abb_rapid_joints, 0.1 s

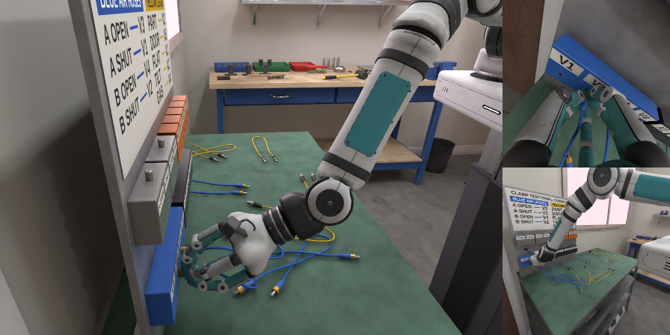R joints -37 70 75 52 -34 77, 761 390 126, 87 10 -49, -4 -96 -27, 6, tips 0 -9 145, 9 -3 145, 5 8 146, -9 12 146, -13 -5 146. Torso joints 850. Base. Camera 663 796 520, 0 -90 -45, -100 -1 1
MoveAbsJ [-36.8,70.0,75.5,51.9,-33.8,77.2], vmax, fine, tool0;
g_MoveTo 6.5;
Set_thumb [0.0,-9.2,145.1];
Set_index [9.4,-2.6,145.0];
Set_middle [4.9,8.4,145.8];
Set_ring [-8.6,12.0,146.2];
Set_little [-13.5,-5.3,146.1];
Set_torso [849.6];
Set_base [0.0,0.0,0.0];

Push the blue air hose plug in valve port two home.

MoveAbsJ [-36.2,71.3,73.2,52.9,-32.7,75.7], vmax, fine, tool0;
g_MoveTo 25.8;
Set_thumb [0.0,15.0,127.1];
Set_index [-21.9,7.1,117.2];
Set_middle [-15.4,-21.2,115.6];
Set_ring [13.0,-17.5,116.4];
Set_little [20.5,6.7,117.1];
